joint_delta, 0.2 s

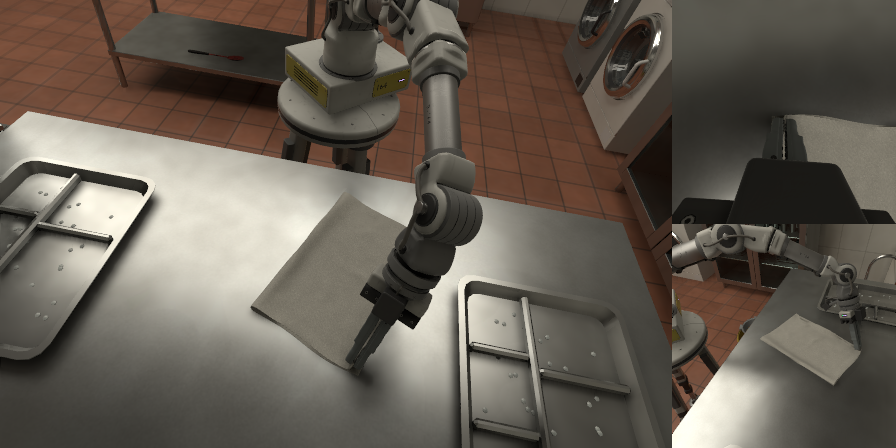R joints 20 65 -19 49 -7 49 44, 635 -425 21, 10 -48 -87, -91 -39 11, 2. Torso joints 241. Camera 779 -623 577, -49 43 -76, 57 82 9

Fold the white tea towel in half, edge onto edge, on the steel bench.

R500500500501500499499512
